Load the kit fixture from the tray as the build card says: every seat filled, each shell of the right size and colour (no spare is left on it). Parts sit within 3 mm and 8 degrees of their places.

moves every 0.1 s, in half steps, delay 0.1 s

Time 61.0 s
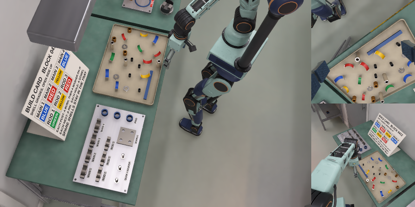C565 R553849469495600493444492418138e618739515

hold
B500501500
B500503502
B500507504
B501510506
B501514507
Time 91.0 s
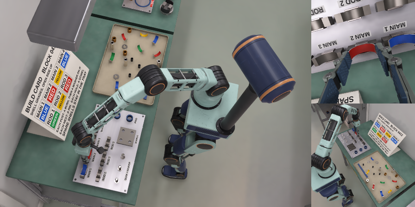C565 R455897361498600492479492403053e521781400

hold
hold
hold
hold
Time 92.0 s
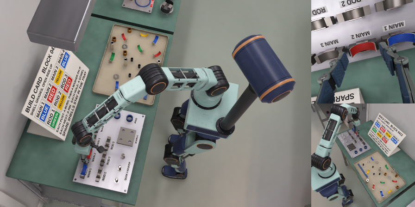C565 R456893362498600492479492403067e522779401

R519476540500512500500
R532492558500518500500
R544500577500524500500
R551500587501526499500
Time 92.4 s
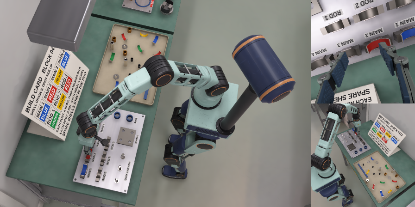C565 R461890371497600492469491405067e526771405

R554500593501528499500
R554502593499528499500
R552504594499528499500
R552502594501528499500
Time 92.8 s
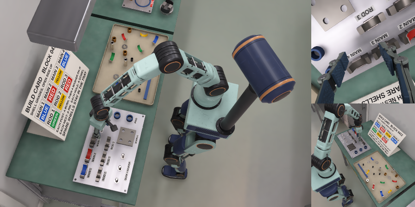C565 R472890391495600492450491414067e534760413

R551498593501528499500
R549494591501528499500
R549496594501530499500
R549498591501530499500
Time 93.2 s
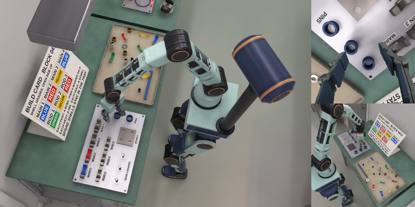C565 R483889412494600494432491427067e541753421

R551498593500528497500
R554498596500528497500
R558498600501528499500
R559500599501528499500
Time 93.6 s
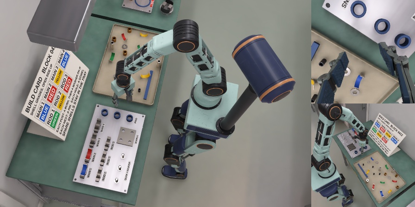C565 R494889432493600495418491443067e548749429

R556500596500530500500
R555500594500528500500
R557500593501528499500
R557502593501528499500
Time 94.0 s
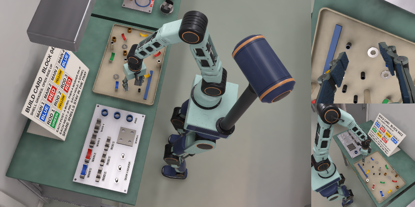C565 R507889453492600496408491462067e554746436

R552502586501528499500
R548502579501526499500
R539500566501522499500
R529502553501516499500
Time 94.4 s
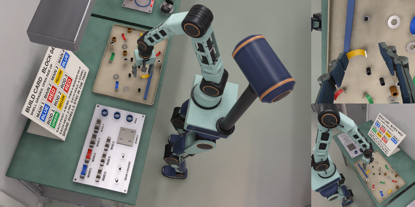C565 R518889471491600498402491481067e558745443

R516516531501510499500
R508532514
R503536503
R500530500
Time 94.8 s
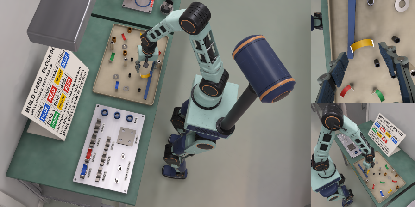C565 R521894477492600498401492488067e556746447

R500516500
hold
hold
R500512497
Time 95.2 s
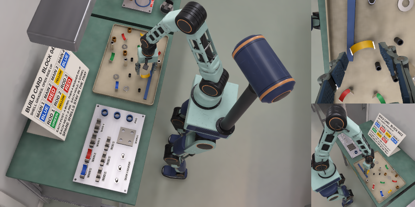C565 R521897477492600499401492488067e553748449

R501526496500498500500
R503528494500496500500
R503522497
R501516499
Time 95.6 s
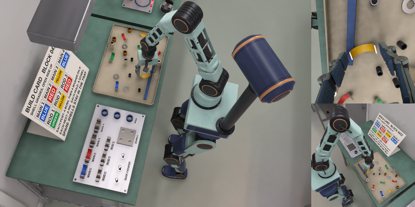C565 R521901476492600499401492486067e551750451

R501512499500498500500
hold
hold
hold
R500500500500500500460
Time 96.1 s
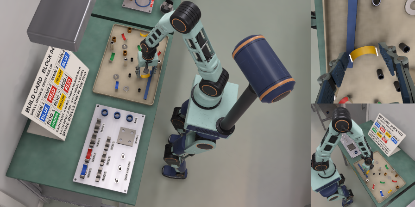C565 R522903476492600499401492485067e549752452

R500500500500500500460
R500500500500500500460
R500500500500500500460
R500500500500500500490
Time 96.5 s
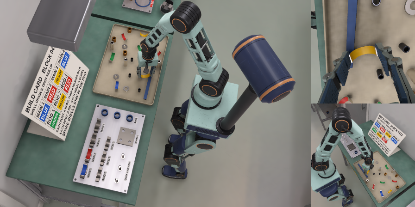C565 R522903476492600499401492485053e549752452

R500500500500500500490
R499494501500500500490
R499484501
R500472503
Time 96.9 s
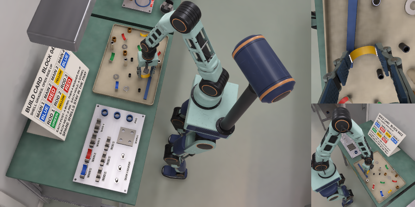C565 R521903476492600499401492485053e549752452

R501460501
R501458501
R501466501
R500480500
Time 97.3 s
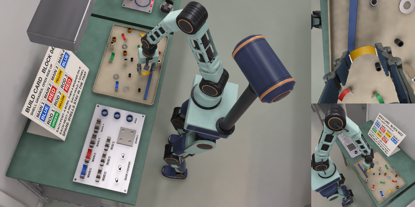C565 R522895477492600499401492485053e555747448

hold
hold
hold
hold
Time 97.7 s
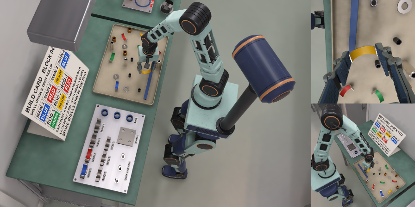C565 R522893477492600499401492485053e557746447

R499490499
R499482496
R495482486500496500500
R488488476500492500500
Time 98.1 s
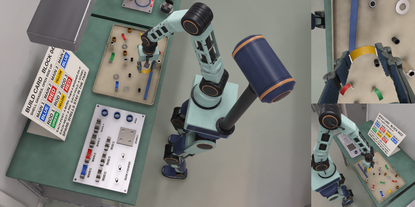C565 R521890476492600499402492485053e558745446

R471494459500484503500
R457496441500478503500
R447498423500472503500
R441500410501468504500e486502474
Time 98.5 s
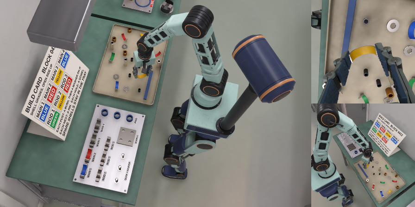C565 R514889466491600498405491472053e558744442

R443502407501468504500e485504476
R448502409501468504500
R450502412501468504500
R449502413501468504500
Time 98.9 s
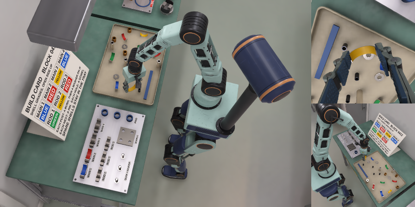C565 R502889446489599497414489449053e555745435

R443504410501468504500
R439504409501468504500
R438500407501468504500
R439494411501468504500
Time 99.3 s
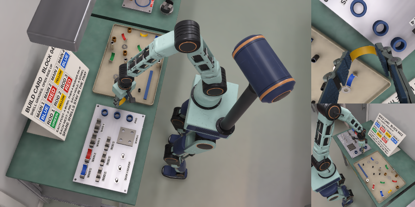C565 R490890426487599496430488430053e549748428

R439496414501468504500
R439502414503468503500
R439504411503468503500
R439502409503468506500
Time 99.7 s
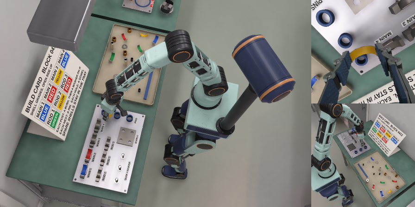C565 R477890407487599495449489415053e542753420

R439498406503468506500
R443496413504470504500
R453496426503474503500
R463500441501478504500
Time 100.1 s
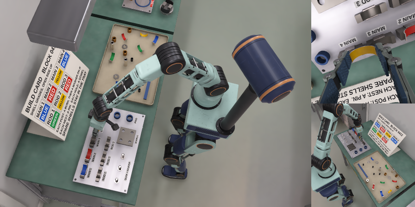C565 R464889387486599495470491405053e535759412

R477508464500486503500
R489516480500492503500
R496520493
R500518500500500500500
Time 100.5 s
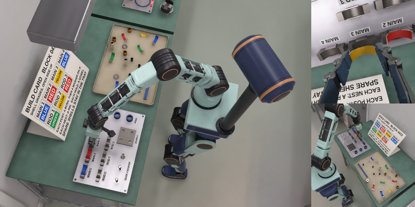C565 R460892380485599495479491403053e531764408

R501512501
R503506500
hold
R500502500
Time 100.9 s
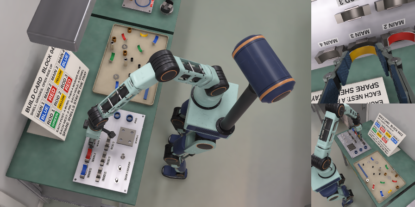C565 R461894380485599495479491403053e530765407

hold
R500500500
hold
R501504499
R503510497
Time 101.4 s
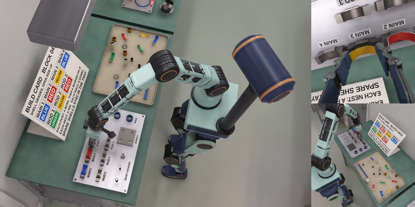C565 R461894380485599495479491403053e530765407

R503510497
R501506499
R504504499
hold
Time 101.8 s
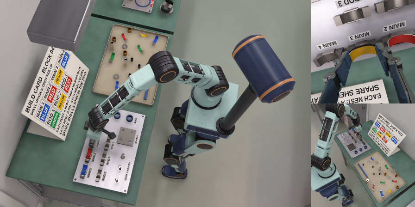C565 R461896380485599495479492403053e530766406

R504502499
R504502499500500497500
R500502500497500489500
R497502500496500482500
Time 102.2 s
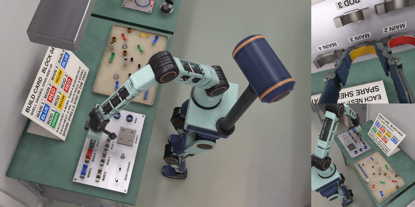C565 R462896380485599495479492403053e530766406

R496502501496500482500
R496502501496500487500
R497502503497500494500
hold
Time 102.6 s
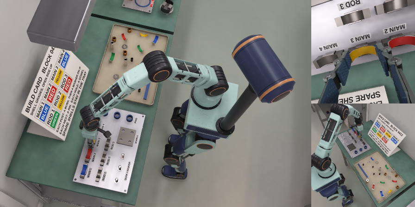C565 R461897380498600492478492403053e524771410

R497500500500500500500
hold
R500500500
hold
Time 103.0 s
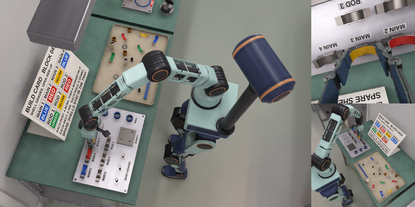C565 R460897380499600492478492403053e524772410

R500500500500500500514
hold
hold
hold
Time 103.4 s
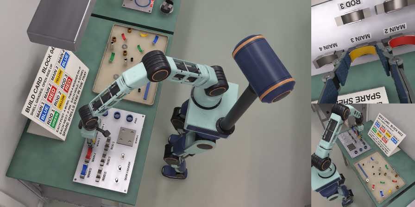C565 R460897380499600492478492403060e524772410

hold
hold
R500488500
R500474500
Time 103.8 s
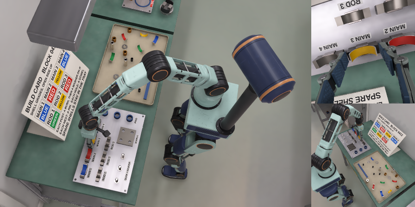C565 R461897380499600492478492403067e524772410

R507464507
R514466520
R523476541500502500500
R530488560500504500500
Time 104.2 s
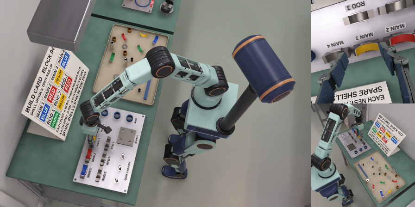C565 R462890383498600491478491403067e527768412

R538496580500504500500
R542500593501504499500
R548500601501504499500
R551500601500506500500
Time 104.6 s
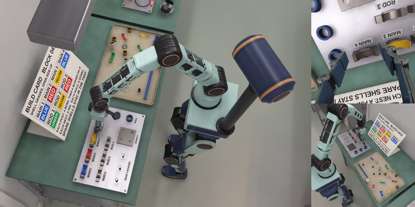C565 R471889401498600492475492404067e533760420

R549500600500506500500
R545502598501504499500
R545504595501504499500
R548502593500506497500
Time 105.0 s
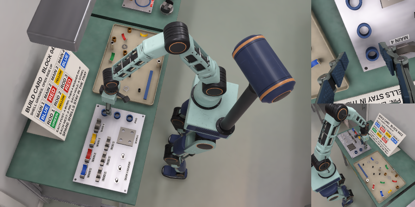C565 R482889422497600492471491405067e540754430

R548498596
R547500600501504499500e529486547
R546504603501506499500
R545504601500506500500
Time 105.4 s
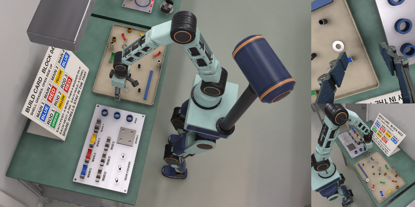C565 R492889443497600492468491406067e547750439

R545502598500504500500
R548502596501504499500
R549502597501506499500
R549500597
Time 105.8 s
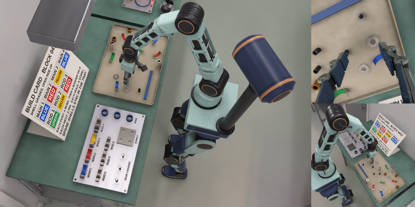C565 R502890465497600491465491407067e552749449

R551500601501504499500
R551500604503506500500
R548498604501506501500
R545496601500504500500
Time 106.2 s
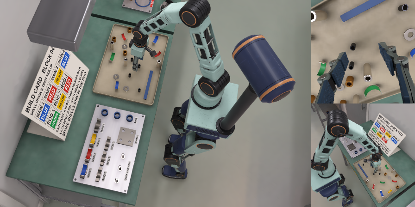C565 R513890487496600492461491408067e558749457

R544496597501504499500
R545498595501506499500
R548496596501506499500
R548496596501506499500
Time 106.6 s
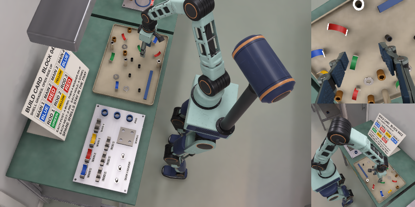C565 R523889508496600492458491410067e562751467

R548498596
R547500588501504501500
R541500574501504501500
R532504558
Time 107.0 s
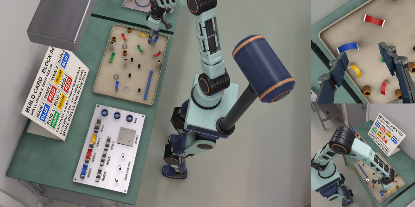C565 R533889528496600492455491411067e567755476

R514516534501502499500
R504530518
R500534506
R500530503
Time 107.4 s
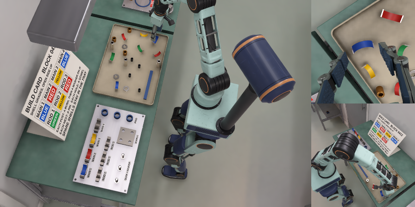C565 R536893535496600492454491412067e567759482

R500518500
hold
hold
hold
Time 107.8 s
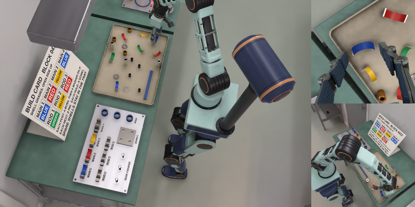C565 R536896535496600492454492412067e566761484

R499512499
R497524500
R499526501
R499522501
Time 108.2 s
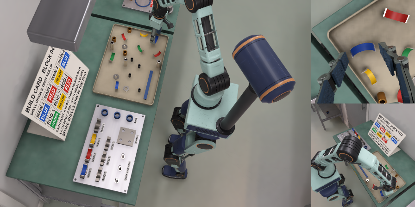C565 R536900535497600492454492412067e565762485

R500514500
R500510500
hold
hold
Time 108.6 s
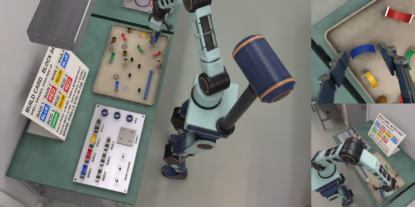C565 R536903535497600492454492412067e564764487

hold
R500500500500500500460
R500500500500500500460
R500500500500500500460
R500500500500500500460
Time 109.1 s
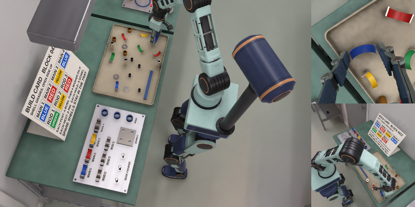C565 R536903535496600492454492412055e564764487

R500500500500500500490
R500500500500500500490
R500498500500500500490
R499490499
R499480499
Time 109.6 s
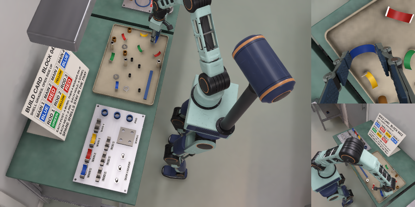C565 R536902535496600492454492412053e564764487

R497466500
R497458500
R499460501
R500474500
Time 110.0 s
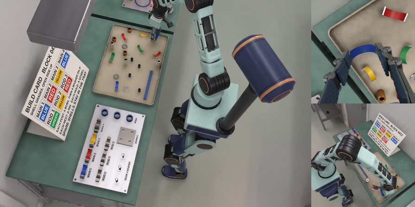C565 R536896535496600493454492412053e566761483

hold
R500498500
hold
hold
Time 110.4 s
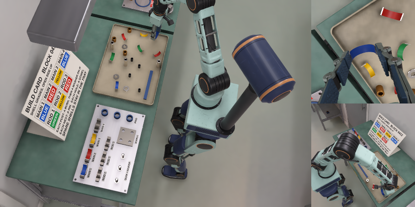C565 R536892535497600492454492412053e567759482

R500490500
R497480497
R493480487
R485486473
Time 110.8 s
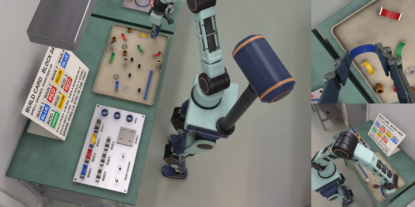C565 R535890534496600493454492412053e567758481

R475494452500498503500
R466500430500496503500
R459500414500496503500
R453498406500494503500
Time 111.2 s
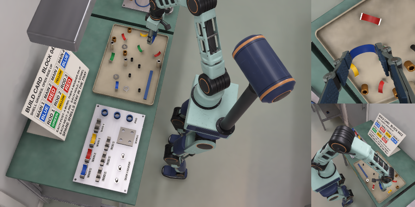C565 R529889523495600493455491411053e566754475

R449498402500494503500
R446498402500494503500
R446500404500494503500
R445502403500494503500
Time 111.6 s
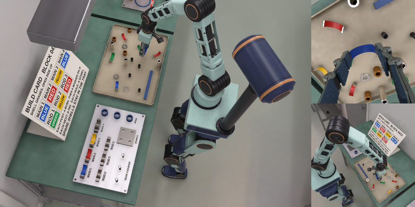C565 R518888502493600494459491409053e563750465

R448500400499494501500
R449498399499496504500
R452496402499496504500
R455496402500494503500
